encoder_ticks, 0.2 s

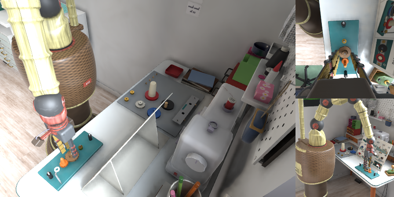R joints 43 23 45 91 1 21 -130, 405 -341 823, 1 0 -100, 100 -6 1, 42. Torso joints 287. Base. Camera 821 -559 1542, -29 64 -71, 87 49 8
2533,2309,2554,3081,2064,2290,564,42,287,0,0,2048

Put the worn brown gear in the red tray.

2532,2319,2557,3075,2064,2285,565,42,287,0,0,2048
